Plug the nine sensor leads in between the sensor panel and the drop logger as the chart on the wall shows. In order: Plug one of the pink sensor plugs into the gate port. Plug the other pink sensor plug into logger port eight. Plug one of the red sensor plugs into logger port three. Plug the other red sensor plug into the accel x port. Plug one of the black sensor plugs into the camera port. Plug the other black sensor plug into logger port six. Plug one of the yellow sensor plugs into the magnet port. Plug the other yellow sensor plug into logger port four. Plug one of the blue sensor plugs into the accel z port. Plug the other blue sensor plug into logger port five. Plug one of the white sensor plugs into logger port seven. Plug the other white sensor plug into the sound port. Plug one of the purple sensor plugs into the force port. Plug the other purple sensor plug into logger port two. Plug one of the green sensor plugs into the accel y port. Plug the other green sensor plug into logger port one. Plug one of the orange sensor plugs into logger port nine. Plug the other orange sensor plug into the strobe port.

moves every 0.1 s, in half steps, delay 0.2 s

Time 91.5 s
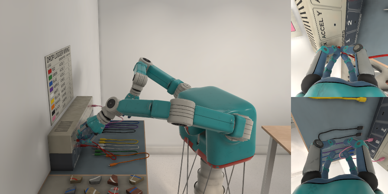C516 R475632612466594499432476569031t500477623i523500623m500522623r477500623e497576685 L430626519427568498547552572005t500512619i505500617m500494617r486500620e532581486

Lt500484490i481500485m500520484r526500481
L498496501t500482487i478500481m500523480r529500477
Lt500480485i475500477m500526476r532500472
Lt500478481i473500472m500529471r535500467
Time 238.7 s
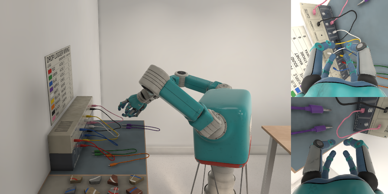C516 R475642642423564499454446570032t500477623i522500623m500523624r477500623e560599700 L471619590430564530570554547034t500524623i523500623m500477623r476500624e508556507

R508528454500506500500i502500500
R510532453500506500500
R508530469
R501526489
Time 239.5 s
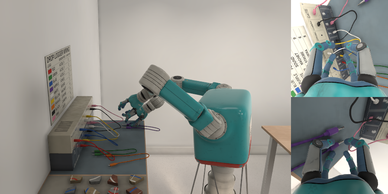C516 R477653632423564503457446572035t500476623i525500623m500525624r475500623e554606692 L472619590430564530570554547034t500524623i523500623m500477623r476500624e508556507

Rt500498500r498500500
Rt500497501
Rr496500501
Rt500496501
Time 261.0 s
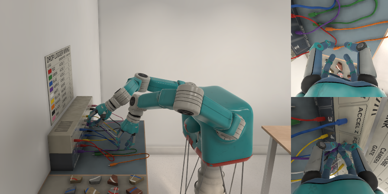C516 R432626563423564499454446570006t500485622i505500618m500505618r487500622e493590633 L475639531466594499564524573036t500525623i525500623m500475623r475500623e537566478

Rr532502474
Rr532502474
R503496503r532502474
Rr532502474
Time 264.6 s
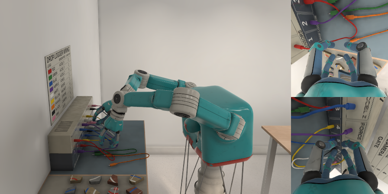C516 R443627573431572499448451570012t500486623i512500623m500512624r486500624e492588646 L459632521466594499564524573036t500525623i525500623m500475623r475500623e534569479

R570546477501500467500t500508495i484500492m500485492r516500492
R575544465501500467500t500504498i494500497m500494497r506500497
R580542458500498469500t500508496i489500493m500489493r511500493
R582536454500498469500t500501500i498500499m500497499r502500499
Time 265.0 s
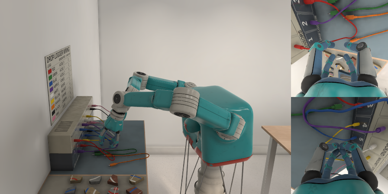C516 R457637572448585499438463569003t500491622i508500622m500507622r492500622e491591644 L459632521466594499564524573036t500525623i525500623m500475623r475500623e534569479

R576532451500500469500i498500499r502500499
R558536451499500472500
R538540458501500476500
R522538468500500482500t500499501i502500501m500502500r498500501
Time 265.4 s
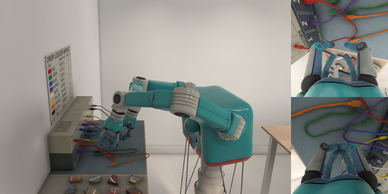C516 R475646562470595499431479569002t500492622i507500622m500507622r492500622e492596635 L459632521466594499564524573036t500525623i525500623m500475623r475500623e534569479

R519534479500500484500
R531522490501500486500r499500501
R545508501501500486500
R564504511500498484500
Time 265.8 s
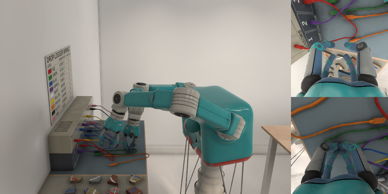C516 R482655554486599500428490569004t500491622i509500623m500509623r491500623e493603626 L459632521466594499564524573036t500525623i525500623m500475623r475500623e534569479

R572504520500498484500
R575506523501500483500r498500501
R575510523501500483500t500498502
R573516522501500483500m500500501r498500502
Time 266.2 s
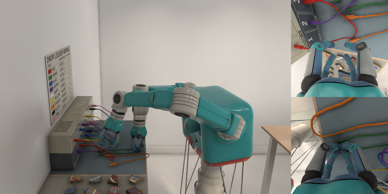C516 R496656556498600499427499568004t500492622i509500623m500509623r492500622e492605629 L459632521466594499564524573036t500525623i525500623m500475623r475500623e534569479

R575522520501500483500r497500502
R578518521501500483500i501500501r499500500
R576502522501500483500t500500499r500500499
R568492518500500484500t500501499r501500499
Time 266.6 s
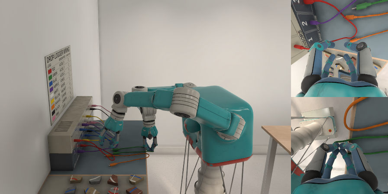C516 R512659561510599500428507569006t500490624i509500623m500509623r490500624e492610632 L459632521466594499564524573036t500525623i525500623m500475623r475500623e534569479

R551484514500500487500
R526462506
R503442500t500496500i504500500m500504500r496500500
R484446500501498504500t500488500i512500500m500512500r488500500
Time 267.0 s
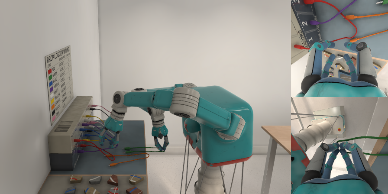C516 R525657564520598500429515569005t500491623i510500623m500509623r490500623e491610633 L459632521466594499564524573036t500525623i525500623m500475623r475500623e534569479

R473464502499498511500
R463480505497496521500
R457490508495494531500i504500500
R452492509496494535500
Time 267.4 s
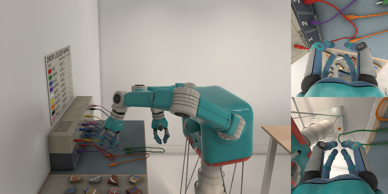C516 R521647564514599500427511568024t500481623i519500623m500518623r481500623e491604633 L459632521466594499564524573036t500525623i525500623m500475623r475500623e534569479

R450492509496494535500
R451490507496494535500
R454490508494494534500
R454488508494494534500
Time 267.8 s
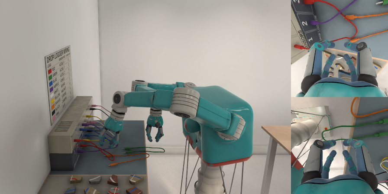C516 R510646566492600497424496564029t500479623i521500623m500521623r479500623e491599636 L459632521466594499564524573036t500525623i525500623m500475623r475500623e534569479

R455488509496494532500
R455490509496494532500
R452490509496494532500
R452490509496494532500
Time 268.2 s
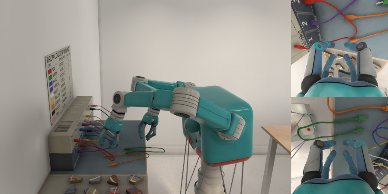C516 R498644568465593492424477561029t500479623i521500623m500521623r479500623e491594641 L459632521466594499564524573036t500525623i525500623m500475623r475500623e534569479

R452490509494494534500
R452492509496494535500
R450492509496494535500
R452492509494494534500
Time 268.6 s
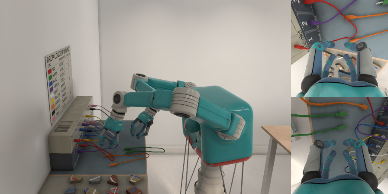C516 R488643569446583487428462559029t500479623i521500623m500521623r479500623e491592644 L459632521466594499564524573036t500525623i525500623m500475623r475500623e534569479

R460494508496494529500
R475498505497496518500
R491498502
hold
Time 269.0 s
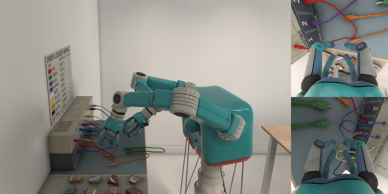C516 R476641571428567481437447557029t500479623i521500623m500521623r479500623e491592648 L459632521466594499564524573036t500525623i525500623m500475623r475500623e534569479

hold
hold
hold
R507506481500502500500
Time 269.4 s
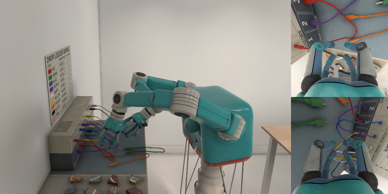C516 R475641571426564480438446557029t500479623i521500623m500521623r479500623e491592649 L459632521466594499564524573036t500525623i525500623m500475623r475500623e534569479

R513516460500504500500
R519524445500506500500
R519530442500506500500
R513530460
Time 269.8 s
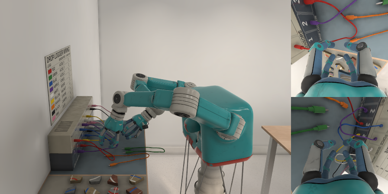C516 R476643567426565482439446558029t500479623i521500623m500521623r479500623e491594643 L459632521466594499564524573036t500525623i525500623m500475623r475500623e534569479

R506528482
R499526496
R497522500
R497512500
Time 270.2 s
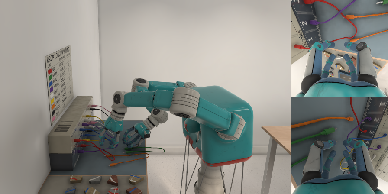C516 R479650558425564484440446560029t500479623i521500623m500521623r479500623e492598632 L459632521466594499564524573036t500525623i525500623m500475623r475500623e534569479

R500504500
R501504502501502502500
hold
Rt500498501r498500501
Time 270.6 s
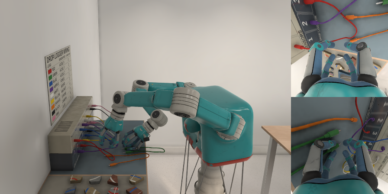C516 R478654558425564483441446560028t500480623i521500623m500521623r480500622e492600631 L459632521466594499564524573036t500525623i525500623m500475623r475500623e534569479

hold
Rt500497501r497500502
R504498502
R506496500r496500502
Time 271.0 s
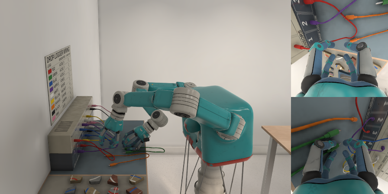C516 R478654558425564484441446560027t500480622i521500623m500521623r481500622e492600631 L459632521466594499564524573036t500525623i525500623m500475623r475500623e534569479

R506502500t500496501
R506510500t500497501r496500501
R504514502
R503514500t500501501i496500500m500495499r502500501
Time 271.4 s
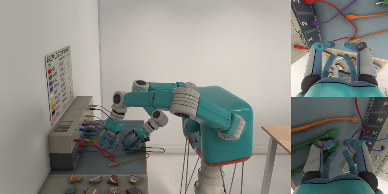C516 R478653558425564484442445560028t500479623i521500623m500521623r480500623e492600631 L459632521466594499564524573036t500525623i525500623m500475623r475500623e534569479

R501514502t500509501i489500500m500488500r508500501
Rt500510495i481500491m500480490r516500492
Rt500520486i467500475m500467475r530500476
Rt500528475i464500461m500464460r538500459
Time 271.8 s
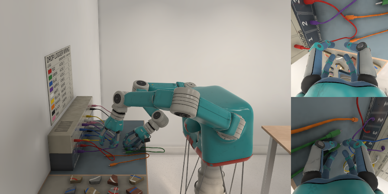C516 R479654558424564484442445560020t500484622i518500623m500518623r485500622e492601631 L459632521466594499564524573036t500525623i525500623m500475623r475500623e534569479

Rt500527477i471500470m500472470r536500462
Rt500528478i471500472m500472473r537500462
Rt500527479
hold
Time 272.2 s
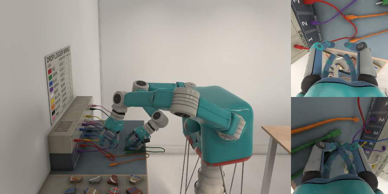C516 R479655558425564485441445560003t500487619i505500616m500504615r489500621e492601631 L459632521466594499564524573036t500525623i525500623m500475623r475500623e534569479

hold
hold
hold
R504490502 Lt500497499i496500499m500504499r504500499
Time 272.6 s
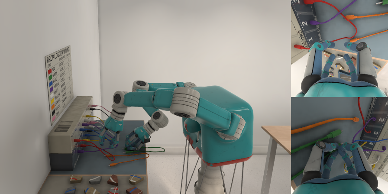C516 R479655558425564485441445560002t500488619i505500616m500504616r489500621e492601631 L459632521466594499564524573036t500525623i525500623m500475623r475500623e534569479

R505474503499500498500 Lt500487495i483500493m500518493r518500493
R503460513499500496500t500524483i473500475m500474476r536500466 Lt500496499i496500499m500505499r505500499
R502456527501502489500t500519488i478500483m500479483r531500474 L504496502t500488495i483500492m500517492r517500492
R499456545502508477500t500514492i485500489m500486490r525500482e492480549 L515500511498496507500t500505502i506500503m500494503r495500503
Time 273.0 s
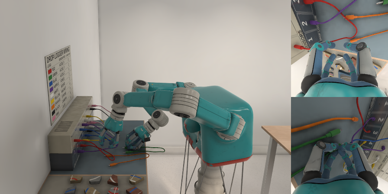C516 R479653558425565485441446560002t500489619i505500616m500504616r488500621e492600631 L458632521466594499564524573029t500521622i521500622m500479622r479500622e534569479

R497456555504510471500t500510495i490500494m500491494r519500487e491482560 L527504522496488514500t500505502i506500503r493500503
R497454555504510471500e494484558 L540508534494482518500i510500505m500490505r490500505
R497450549504508471500r520500487e499480548 L549512542494478524500
R498450547504508471500 L552516543494478526500t500501501
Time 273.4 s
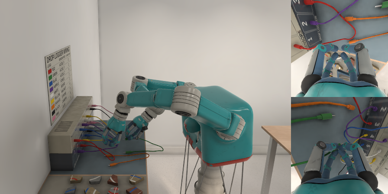C516 R479644567435576489436454562003t500488620i506500617m500504617r488500621e491595642 L461633523461592496560528575021t500518621i516500621m500484621r484500621e535567479

R497448549504510471500 L548516541494478524500
R497448558504510471500 L545516541494478521500
R495454559504510471500 L544518539495480522500
R498468544502508477500 L546518539494478524500
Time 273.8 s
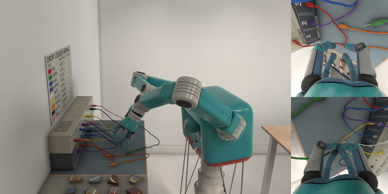C516 R479633578454588495432468565004t500487620i506500618m500505617r487500621e491590652 L471636532447583484541541581029t500522623i521500623m500479623r479500623e536561486

R500482521502504487500 L551516541494476524500
R501492510 L549512542494478524500
L542510538495480522500
L528504524498488513500e490498556
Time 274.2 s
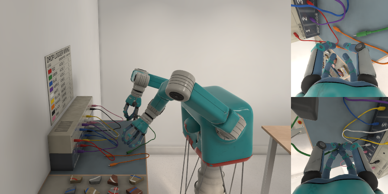C516 R478627588469595499431478569004t500487620i506500618m500505617r487500621e492588660 L483640542436570469516552584029t500522623i521500623m500479623r479500623e530559504

L511500509498496504500
hold
hold
hold
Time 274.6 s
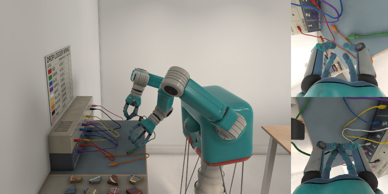C516 R478626588469595499431478569004t500487620i506500618m500505617r487500621e492587660 L487641546433564463506554584029t500522623i521500623m500479623r479500623e529558512

hold
hold
hold
L496506493500488500500t500504500i504500500m500495500r495500500
L488516486500478500500i505500500
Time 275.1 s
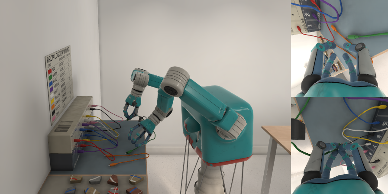C516 R478627588469595499431478569004t500487620i506500618m500505617r487500621e492587660 L487642546433564463506554584029t500522623i521500623m500479623r479500623e529559512

L482524491500472500500
L480528498501472502500
L485528507500482500500
L489526515500492500500
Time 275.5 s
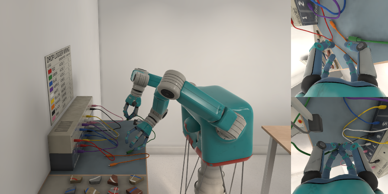C516 R478627588469595499431478569004t500487620i506500618m500505617r487500621e492587660 L483647544441564451489554583037t500525623i525500623m500475623r475500623e525564517

L491522518
L494520518
L498512513
L501506507
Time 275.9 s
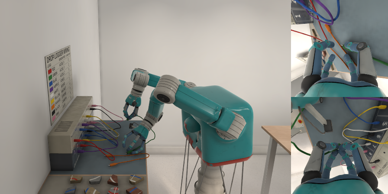C516 R478627588469595499431478569004t500487620i506500618m500505617r487500621e492587660 L481652547443564449486554583038t500525623i526500623m500474623r474500623e522569520

hold
Lt500503501r497500501
Lt500504501
Lt500505501r496500501
hold
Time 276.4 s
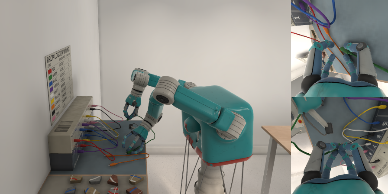C516 R478627588469595499431478569004t500487620i506500618m500505617r487500621e492587660 L481653548443564448486554583035t500523622i526500623m500474623r477500622e521570522

Lt500506502r495500502
Lr494500502
L504498505t500507502
L504498505t500507502r494500502
L504506505r494500502
L504514502t500499501i496500500m500504500r502500501
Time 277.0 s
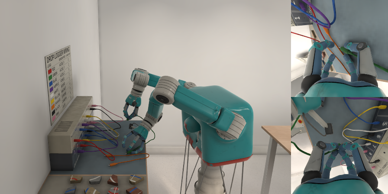C516 R478627588469595499431478569004t500487620i506500618m500505617r487500621e492588660 L481653548443564449486554583037t500525623i526500623m500474623r475500623e521570523

L504518502t500490501i488500500m500512500r511500500
L503520500t500490501r511500500
Lt500491501i488500500m500513500r509500501
Lt500498498i492500495m500509495r506500496
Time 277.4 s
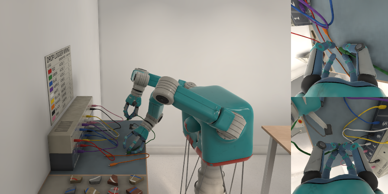C516 R478627588469595499431478569004t500487620i506500618m500505617r487500621e492587660 L481655549443564449486554583020t500515622i518500623m500482624r486500622e521571523

Lt500485489i476500482m500524482r524500482
Lt500474478i466500466m500533466r536500464
Lt500472476i469500468m500530468r537500462
Lt500473477i472500473m500526473r536500463
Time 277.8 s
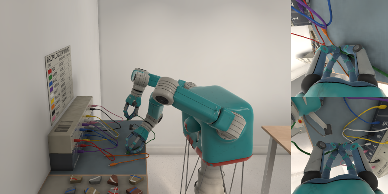C516 R478627588469595499431478569004t500487620i506500618m500505617r487500621e492588660 L481655549443564449486554583006t500514621i506500617m500495617r488500621e521572523

Lt500474479i473500474m500526475
Lt500475480
hold
hold
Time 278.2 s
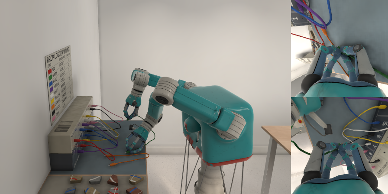C516 R478627588469595499431478569004t500487620i506500618m500505617r487500621e492588660 L481655549443564449487554583002t500512619i505500616m500496615r488500621e521572523

hold
R483498499 L502492499
R465498496 L503478500
R454500495 L503464500500502503500t500477483i475500478m500523478r535500467
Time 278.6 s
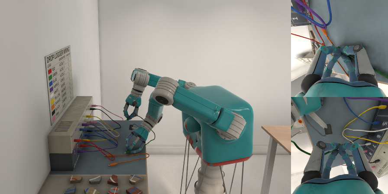C516 R478627588469595499431478569004t500487620i506500618m500505617r487500621e492587660 L481655549443565449487554583002t500512619i505500616m500497615r488500621e521572523

R452498496 L503460500498506501500t500482488i480500485m500518485r530500475
R463498497 L496460498500514500500t500484490i482500487m500516488r528500478
R480498498 L489460496500524500500t500489494i488500493m500510494r522500485
L485462495500530500500t500491495i492500495m500506496r518500488e521468463
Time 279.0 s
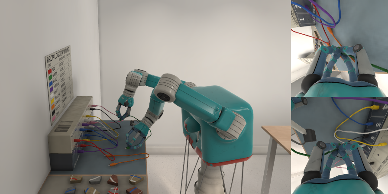C516 R467627587469595499431478569004t500487620i506500618m500505617r487500621e491589658 L481647549441564452491554584002t500512619i506500616m500496616r487500621e524566520

L485466495500532500500
L485468495500534500500i491500494m500507495
L484470493500534500500
L484474493500532500500
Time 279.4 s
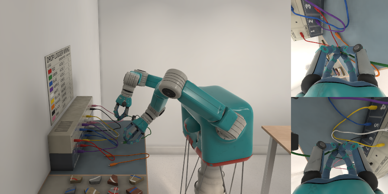C516 R466627587469595499431478569004t500487620i506500618m500505617r487500621e491589658 L478641548432565465509554584004t500513620i507500617m500495617r487500621e527561513

L485476495501530502500
Rr519499488 L489482496500524500500
L493488495500516500500
L497492500498510501500
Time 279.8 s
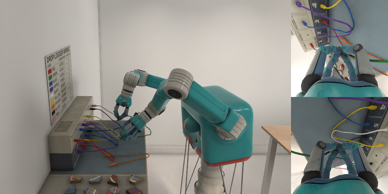C516 R466627587469595499431478569004t500487620i506500618m500505617r487500622e491589658 L473635547425565484530554579004t500513620i507500617m500495617r487500621e532558500

hold
L501496502500500500500
hold
hold
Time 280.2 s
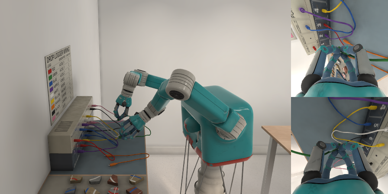C516 R466627587469595499431478569004t500487620i506500618m500505617r487500622e491589658 L473635547424564487533555577004t500513620i507500617m500495617r487500621e532558498

hold
B502500505
B507500518
R500498497 L502498499 B514501536
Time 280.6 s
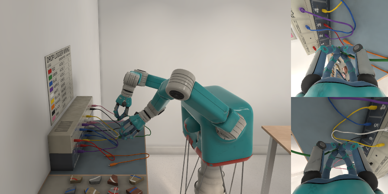C516 R466627586469595499431478568004t500487620i506500618m500505617r487500622e491589658 L473634547425564487533554577004t500513620i507500617m500495617r487500621e532558498

L502500496 B519502550
B521503553
B520505546
B516507529
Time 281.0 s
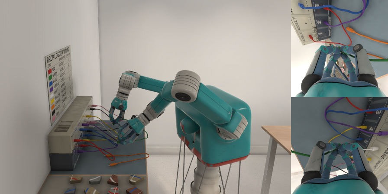C516 R459627566470595494421478557004t500487620i506500618m500505617r487500622e473589641 L472635528428564475520554581004t500513620i507500617m500495617r487500621e539558489

B510509507
R502496506 L502494506
hold
hold
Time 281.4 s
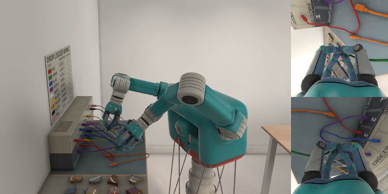C516 R456627558470595493418478552004t500487620i506500618m500505617r487500622e466589633 L471635521429564471516554583004t500513620i507500617m500495617r487500621e540558486

hold
hold
hold
hold
